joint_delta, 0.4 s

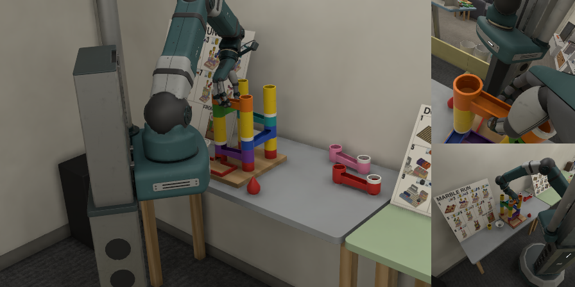R joints -63 41 82 99 -147, 285 365 243, 22 -30 -93, -80 -60 0, 26, tips 15 26 124, 21 67 125, 4 68 125. Torso joints 605. Base. Camera -5 -1346 855, 12 91 -40, 99 -16 -6

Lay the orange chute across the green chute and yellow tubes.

R500500501499500520t500486500i500514500m500512500 B500500500
